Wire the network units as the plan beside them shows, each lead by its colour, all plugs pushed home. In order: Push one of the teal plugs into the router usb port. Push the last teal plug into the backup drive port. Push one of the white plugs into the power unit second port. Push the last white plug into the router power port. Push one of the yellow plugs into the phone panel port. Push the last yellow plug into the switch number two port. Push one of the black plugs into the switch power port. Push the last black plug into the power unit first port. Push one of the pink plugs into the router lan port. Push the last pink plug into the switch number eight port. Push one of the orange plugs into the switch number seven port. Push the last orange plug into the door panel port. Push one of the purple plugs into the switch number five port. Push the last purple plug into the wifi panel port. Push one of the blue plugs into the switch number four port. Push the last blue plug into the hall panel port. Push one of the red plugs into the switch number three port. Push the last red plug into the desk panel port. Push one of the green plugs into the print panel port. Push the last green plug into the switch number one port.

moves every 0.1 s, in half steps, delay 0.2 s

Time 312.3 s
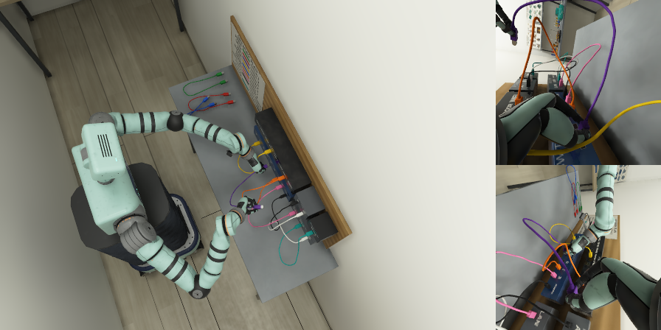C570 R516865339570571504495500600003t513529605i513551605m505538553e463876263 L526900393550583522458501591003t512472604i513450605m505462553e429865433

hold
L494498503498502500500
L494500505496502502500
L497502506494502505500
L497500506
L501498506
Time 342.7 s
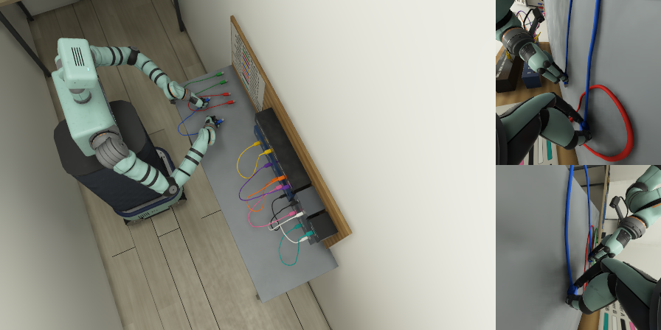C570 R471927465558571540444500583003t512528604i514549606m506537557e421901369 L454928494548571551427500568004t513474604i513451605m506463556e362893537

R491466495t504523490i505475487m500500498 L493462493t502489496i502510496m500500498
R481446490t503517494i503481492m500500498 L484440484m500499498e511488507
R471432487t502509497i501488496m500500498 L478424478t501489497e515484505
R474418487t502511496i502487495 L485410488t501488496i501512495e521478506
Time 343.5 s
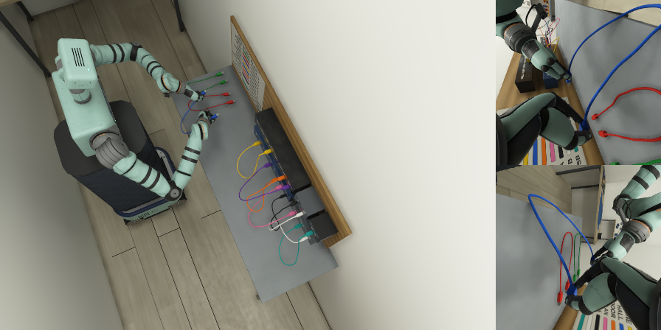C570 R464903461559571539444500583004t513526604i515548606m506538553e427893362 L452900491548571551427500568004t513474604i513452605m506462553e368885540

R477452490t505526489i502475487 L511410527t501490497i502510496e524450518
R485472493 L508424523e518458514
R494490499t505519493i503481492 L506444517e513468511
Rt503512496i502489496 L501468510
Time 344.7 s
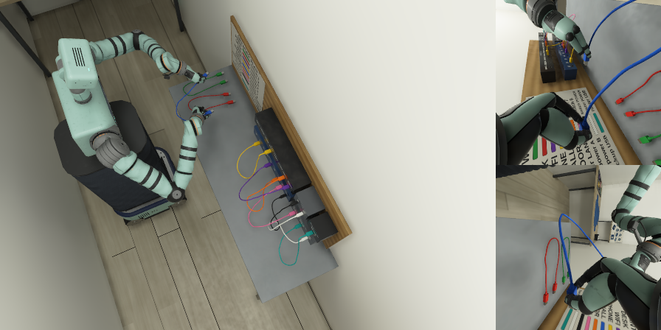C570 R460893459558571540444500583004t514527604i513549606m506538552e430888360 L455878498548571551427500568004t513473604i514451605m506462553e374872544

B498479500
B497466499
B497455499
Rt500511497 B496447499
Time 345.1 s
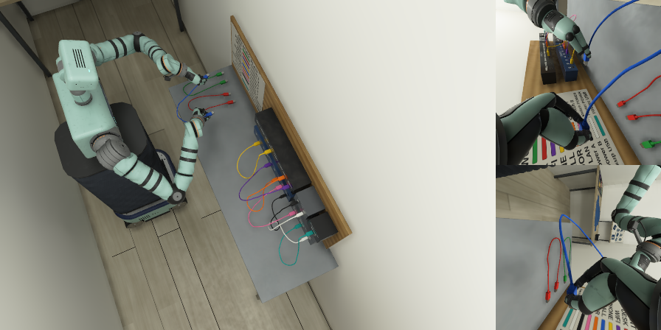C570 R462892452558571539444501583004t514527604i513549606m506538552e432888351 L457878491548571551427501568004t513473604i514451605m506462553e377872536

B495441499
B495438499
B495438499
B495440498
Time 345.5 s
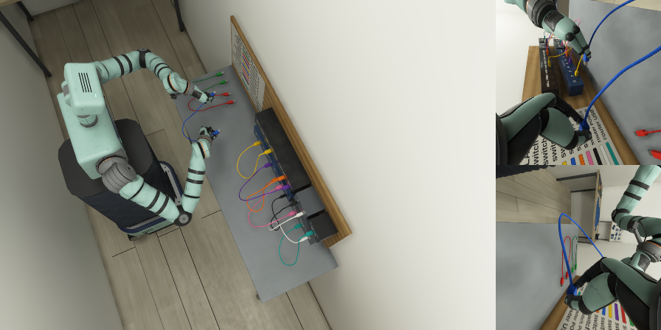C570 R472893426558571539444500583005t514526604i513549606m506538552e441888328 L467878465548571551427500569004t513473604i514451605m506462553e386872513

B496445498
B497453499
B497463500
L495498509 B498475500
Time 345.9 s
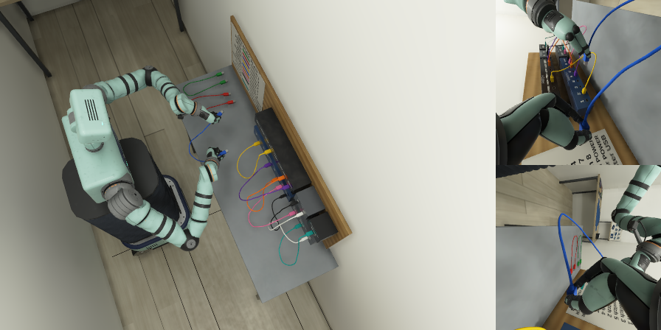C570 R481893403558571539445499583005t514526604i513549606m506538552e449888305 L476878442548571551427499569004t513473604i514451605m506462553e395872490

B499488499
hold
hold
hold
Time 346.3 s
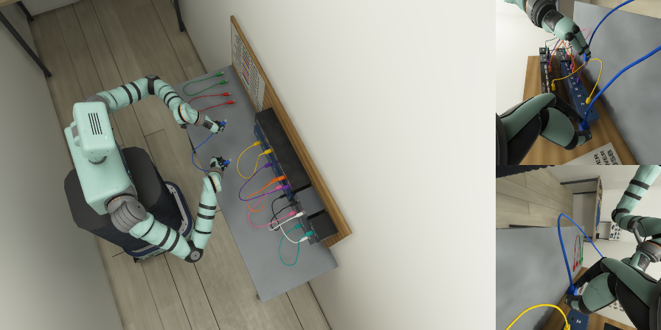C570 R483893397559571539445500583005t513526604i513549606m506538552e452888299 L479878436548571551427500569004t513473604i514451605m506462553e397872484

hold
hold
hold
hold
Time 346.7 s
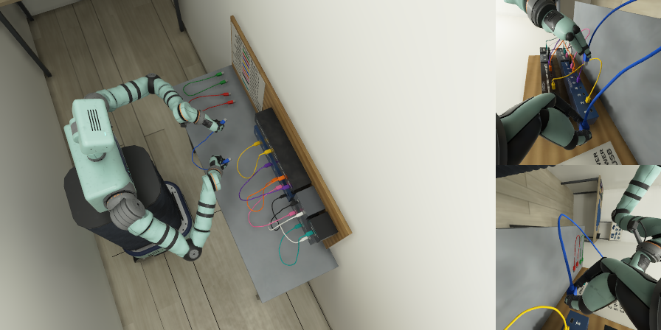C570 R483893397559571539445500583005t513526604i513549606m506538552e452888298 L478878436548571551428500569004t513473604i514451605m506462553e398872483

hold
R497474490500508498500
R504452478500516498500
R522444478502520498500
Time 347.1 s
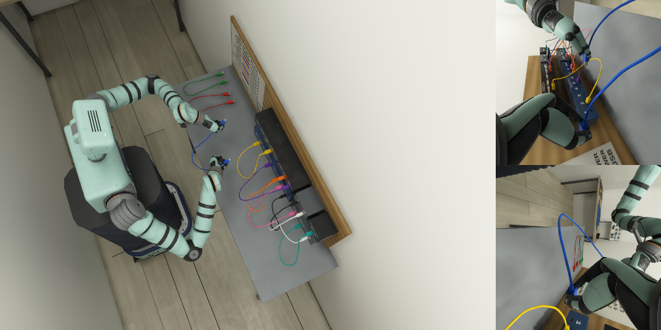C570 R483891396560571538447500585005t513526604i513549606m506538552e452887297 L478878436548571551428500569004t513473604i514451605m506462553e398872483

R541448490502520498500
R555476510500514498500
R563506528e514506541
R562522532t501515495i503485494
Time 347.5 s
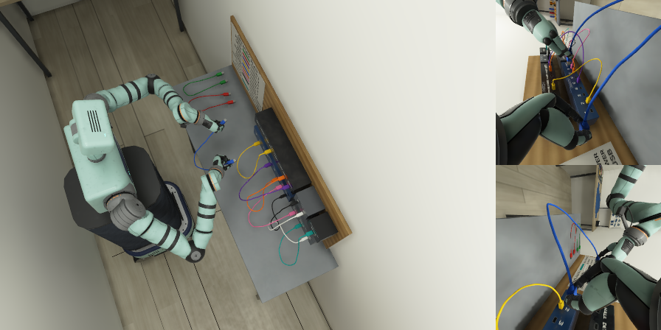C570 R491882394565570530458500591005t513526604i513549606m506538552e456882298 L478878436548571551428500569004t513473604i514451605m506462553e398872484

R555528527t501517494i503482493
R550532519t501520492i503480491
R548532513t502522491i502478489
R543534510t504524490i503475488
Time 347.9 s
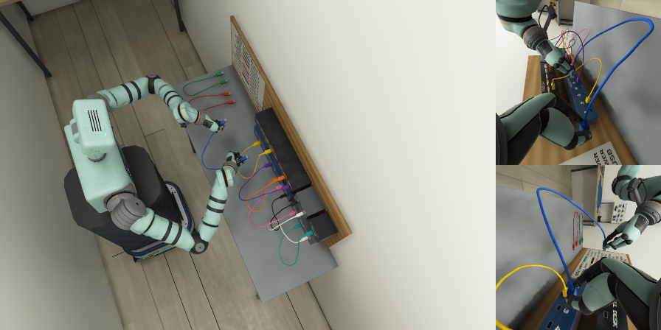C570 R505888400565570529459500591004t512527604i516548606m506538552e458884306 L478878436548571551428500569004t513473604i514451605m506462553e398872484

R541536508t505525489i504474487
R539536508i505475487
R537530508
R531518511t505524490i505476488
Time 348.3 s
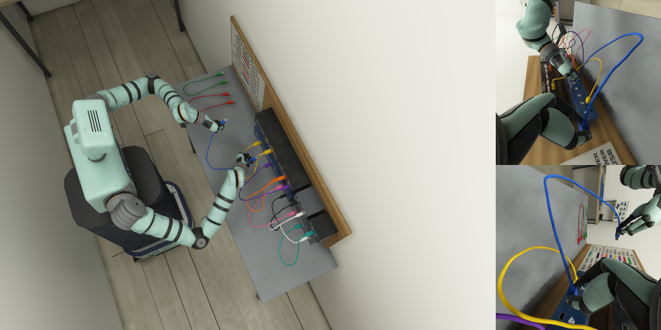C570 R515897401565570529459500591003t512527604i514548606m506538552e458885311 L478878436548571551428500569004t513473604i514451605m506462553e398872484

R525506511
R515500509t504522491i505477489
Rt502517494i504481492
Rt500510497i502487496
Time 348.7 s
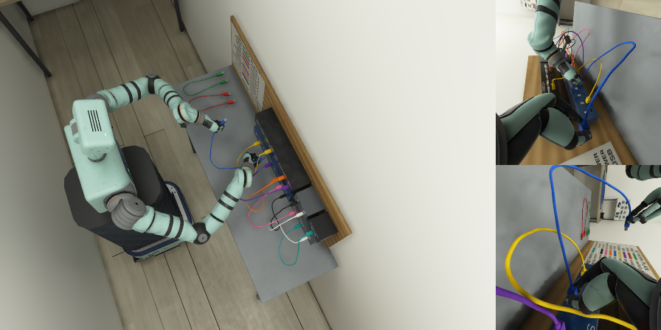C570 R521900404565570529459500591004t513527604i513548606m506538552e460885315 L478878436548571551428500569004t513473604i514451605m506462553e398872484

hold
Ri502487496 Lt502489497
hold
Rt501510498i502488496
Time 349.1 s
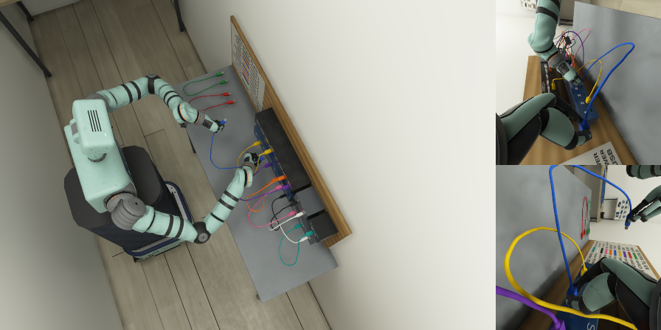C570 R521900404565570529459500591005t513526604i513548606m506538552e460885315 L478878436548571551428500569004t513474604i514451605m506462553e398872484

hold
R498496500502500502500i502489496
R500498500503496506500
R504502500503494510500t501510498i502490497m500500501
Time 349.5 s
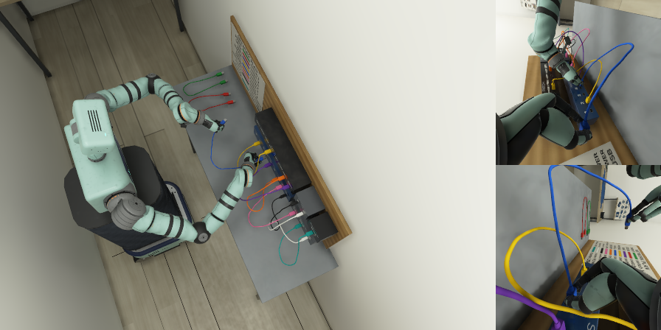C570 R521900404565570530459500591005t512525605i513548606m506538552e460885315 L478878436548571551428500569004t514474604i514451605m506462553e398872484

R508500501503494508500t501509498
R509498505502496504500i501491497
R509496505m500499501
R508496503t501508498i501491497m500499502
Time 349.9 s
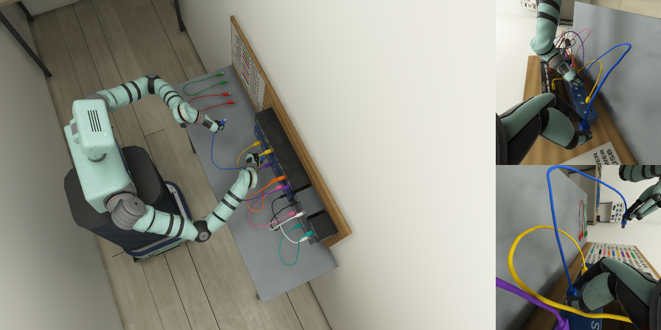C570 R523900404560573534455496589005t512525605i514548606m506538553e461884317 L478878436548571551428500569004t514474604i514451605m506462553e398872484

Ri501492498
Rm500500502
Ri501491497
Rt500509498
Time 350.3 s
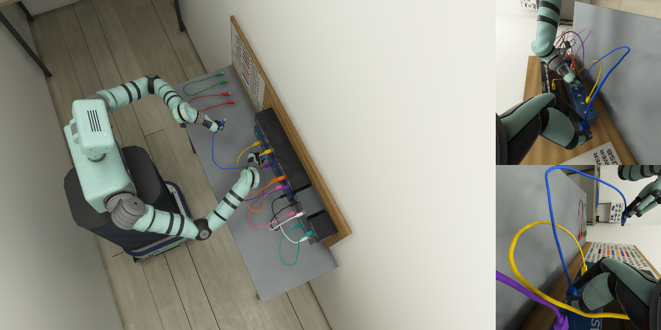C570 R524900405560573534455495589005t513525605i513548606m506537555e461883319 L478878436548571551428500569004t514474604i514451605m506462553e398872484

Rt500508498
Rt500509498
Rt501510497i502489497
Rt501511497m500500499
Rm500500498
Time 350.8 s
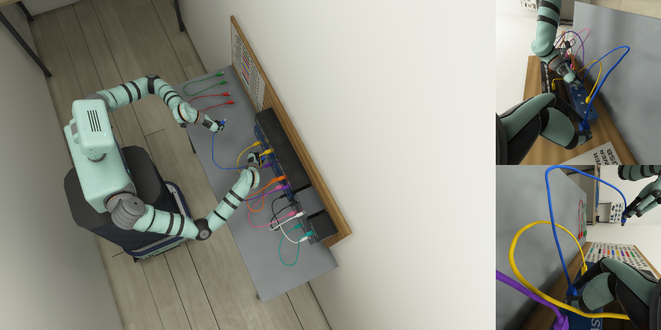C570 R524900405560573534455495589005t513525605i513548606m506537556e461883319 L478878436548571551428500569004t514474604i514451605m506462553e398872484

R500496502t501513496i502486495m500500499
R506496503500502500500t502523491i504476489
R511496507500502502500t504533484i507467480
R513496509498502502500t504535483i507465479m500500499
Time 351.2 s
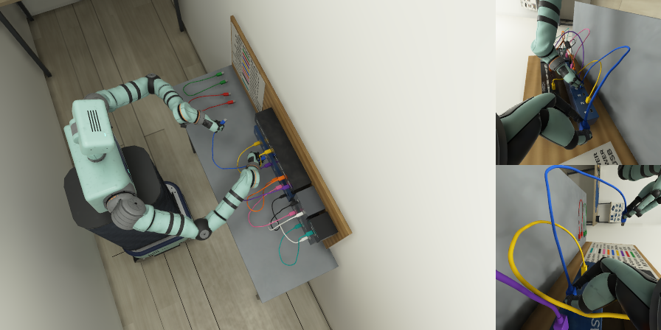C570 R524900405560573534456495589004t513526605i513548606m506537554e462883319 L478878436548571551428500569004t514474604i514451605m506462553e398872484

R515498509498504500500
R519498510498504500500 L500498500
R519498510500504502500
R517500508 Lt500489496i501510497
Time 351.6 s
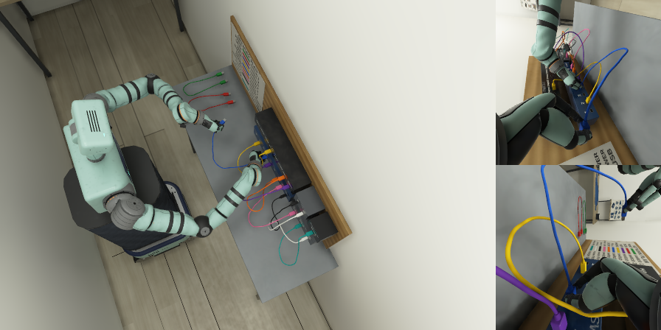C570 R526900407559574531458495590003t515526605i514547606m506537554e463881322 L478878436549571551428500569004t514474604i514451605m506462553e398872483

R515500507
R506502503
R498502500
R498502500
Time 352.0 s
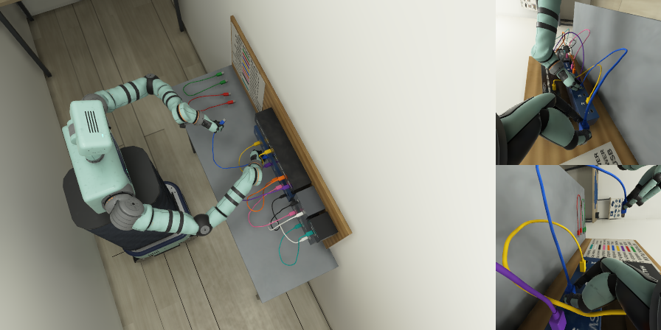C570 R526900406559574531458495591003t515526605i514547606m506537554e463881323 L478878436548571551428500569004t513473604i513450605m506462553e398872483

R500500500
Li502512496
hold
hold
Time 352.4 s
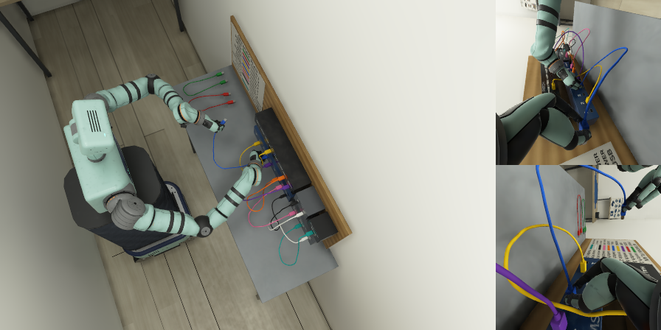C570 R526900406559574531458495591003t514526605i514547606m506537554e463881321 L478878436548571551428500569004t513473604i513450605m506462553e398872483

Ri507466479m500501499 L509488489500510500500
Rt502527489i505475487m500500501 L520478478498520500500
R502500498t500509496i501494496m500500505 L529470469498528502500
R500496498t498496499i499509499m500498507 L534466462498534502500
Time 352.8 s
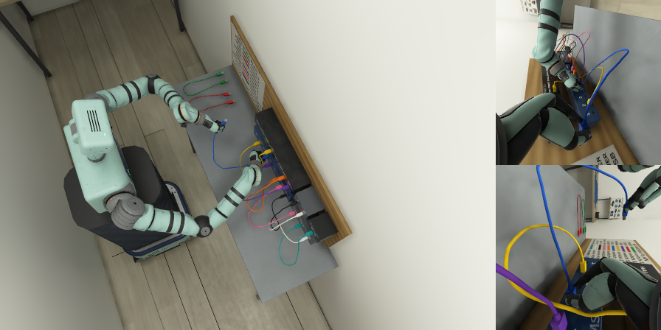C570 R526900406559574531458495591004t514526605i514547606m506538553e463881321 L481876433552571547433500574004t513473604i513450605m506462553e399870483

R493484495t498494500i499510499m499499504 L538464456498536500500t500488497i502513495
R481468490t499505499i501496499m499500505 L540466458496536500500t501486496i503515494
R458456484t500515497i502483496m500500501 L552474475496532500500t501483494i503518492
R435448479t502525492i504473491m500500499e494502460 L566484493498526500500t502480492i504520491
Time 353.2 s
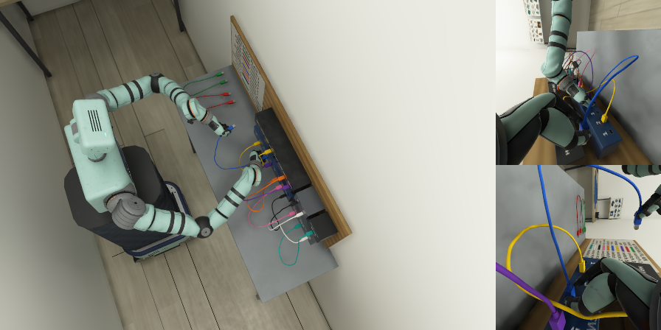C570 R525897405559574531459495591009t513523604i513554605m505536560e463881319 L490870424561573531454500589004t513473604i513451605m506462553e405863480

R423446476t500499501i500502501m500500502 L567498511t503478491i504522489
R421442478t500497502i499505502m500500502 L561510524500504498500t503476490i505524488
R427436473t501507498i501493497m500500501 L549510525500502498500
R434434469498500500500t500499501i499502501m500500501 L534504521
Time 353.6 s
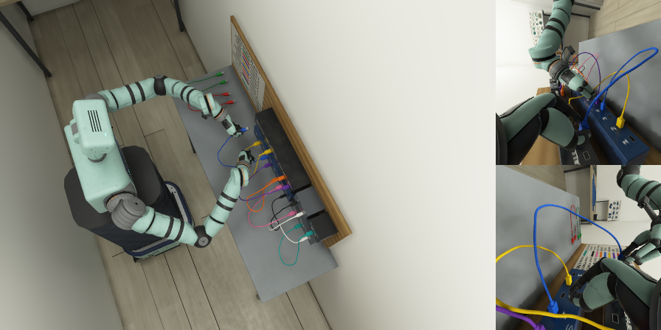C570 R510886400560574531459495591000t513531604i514545605m505536562e461880308 L504869425563574523465501594003t513473604i513451605m506462553e411860473

R446430459498506500500t500505498i500496498m500501500 L515498511
R459432450498512500500t502513495i502489495m500500498
R481446454498522498500t500499501i500503501m500500501 Lt503479491i504521490
R502462460498530496500m500500501e500476478 Lt502487495i503514494
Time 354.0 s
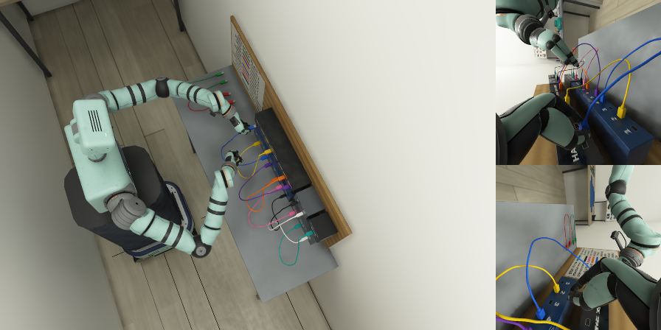C570 R499872391562574527463496593000t513534603i514543604m505537561e461872297 L509870428564573523465501594003t513473604i513451605m506462553e413859471

R512468465497532494500e501480486 L498498502t502490497i502511496
R513470469497532494500e503478490 Lt501490497
R509476473498526496500
R506480477498520496500
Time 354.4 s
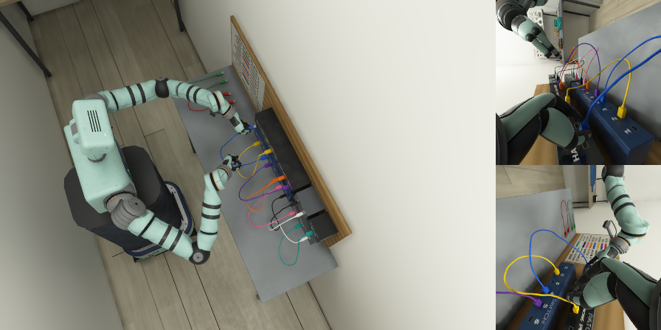C570 R501865382569572511486499599000t513532605i514547605m505537562e461867293 L509870428564573523465501594004t513474604i514451605m506462553e413859471

hold
R498494498
hold
hold
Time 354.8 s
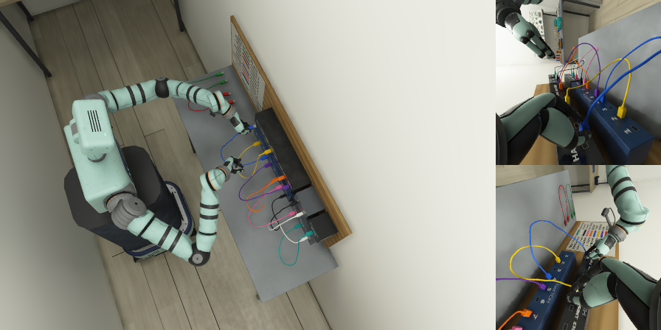C570 R502862379571571504495500600000t513532605i514547605m505537562e462864292 L509870428564573523465501594004t513474604i514451605m506462553e413859471

hold
R496496500
hold
L498496500496496502500
L500498502492492505500
L502498502490490505500
R498496500500502500500 L502498502490490505500
L504498504494492505500t502489497i501510497
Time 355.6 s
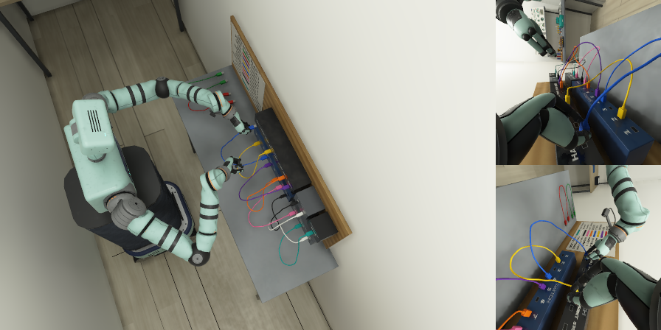C570 R502862379571571504495500600000t513532605i514547605m505537562e462864291 L510870428561576523461504592004t513474604i514451605m506462553e413859470

L507498505496496502500
L507496505
L507496505
hold
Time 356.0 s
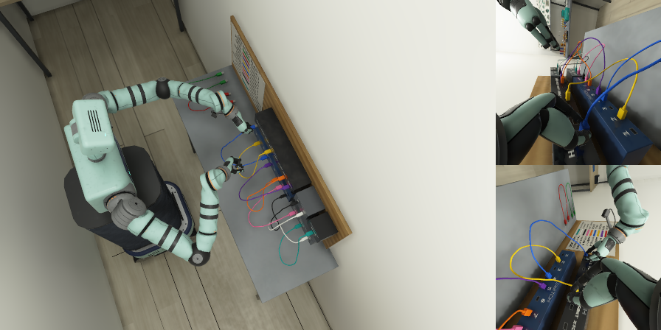C570 R502862379570571503496500600000t513532605i514547605m505537562e462864292 L512871429558579522457506590004t513473604i513451606m506462553e414858469

Lt501488496i502513495
L498498504t502486495i503515494
Lt502483494i503518492
Lt502480492i504520491
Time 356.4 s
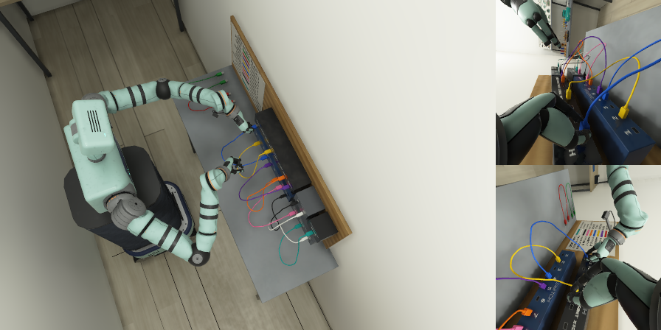C570 R502862379571571503496500600000t513532605i514547605m505537562e462864292 L513870429558578522457506590004t514473604i513451605m506462553e415857468

Lt502478491i504522489
Lt503473488i506526486
L505496506t503471486i506528484
L511496509t503471485i506529483
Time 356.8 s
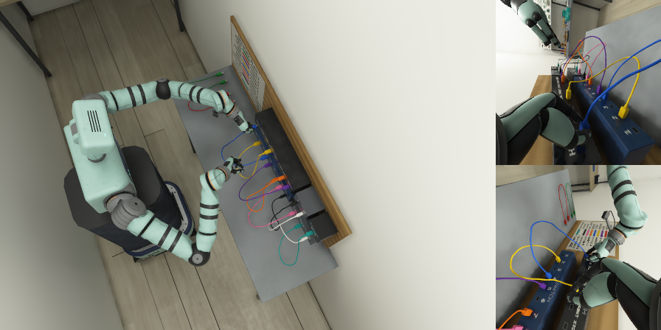C570 R502862379570571503496500600000t513532605i514547605m505537562e462864292 L513870429558578522457506590003t514473604i513451605m506462553e415857468

L513498509
R498498502 L513500511
L515500512
L520500514
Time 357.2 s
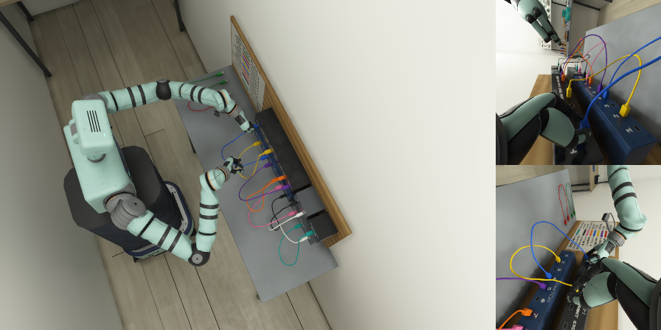C570 R501862379571571503496500600000t513532605i514547605m505537562e462864292 L514870429558578522457506590002t516472603i514451605m506462553e416856467

L520502514
hold
L507504507
L498504504
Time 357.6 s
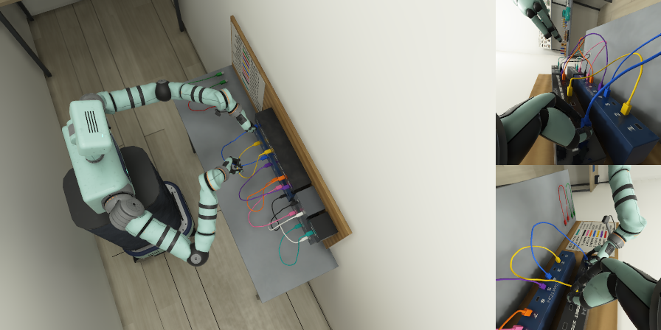C570 R501862379571571503496500600000t513532605i514547605m505537562e462864292 L515870430558579522458506590002t519472603i514451605m506462553e417855465

L498502504
hold
hold
L500500504
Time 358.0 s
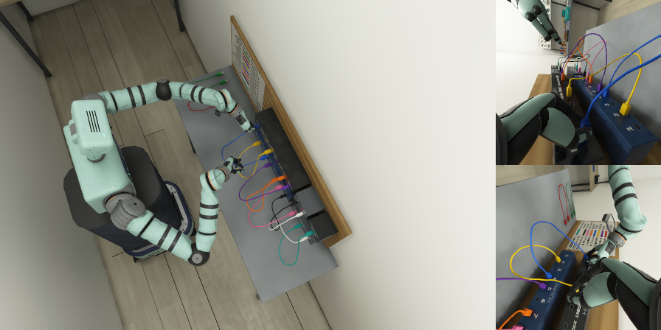C570 R502863379570571503496500600000t513532605i514547605m505537562e462864292 L515870430558579522457506590002t517472603i514451605m506462553e416856467

Lt500470485i506531481
L505500508t501469484i507532480
L509500511500502500500
L513500513500504500500
